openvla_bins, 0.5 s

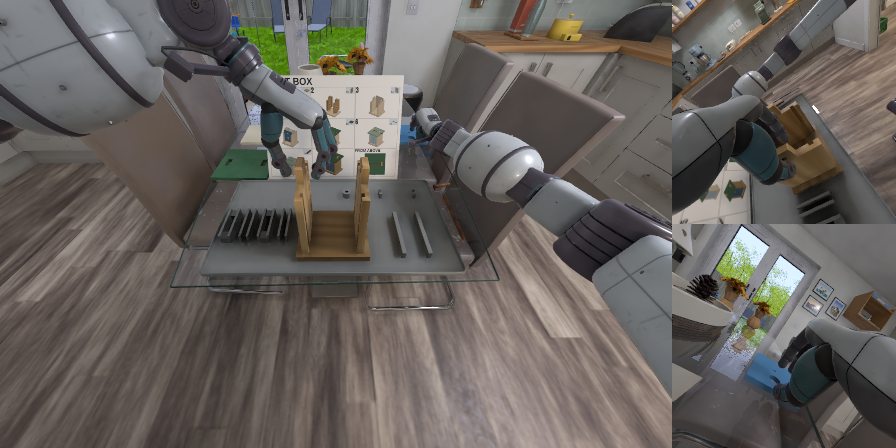R 307 -347 928, -1 7 100, 0 -100 7, 30, tips 21 33 153, 30 83 155, 6 83 154. L -67 -108 463, 0 70 72, -100 0 0, 37, tips 22 -29 154, 30 -87 155, 6 -86 155. Base. Head 0 46. Camera 470, 0 -70 -72

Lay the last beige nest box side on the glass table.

130 123 96 116 124 124 65 128 128 128 128 128 128 128 128 128 128 128 128 128 128 128 55 128 123 128 128 132 128 128 132 128 128 128 128 128 128
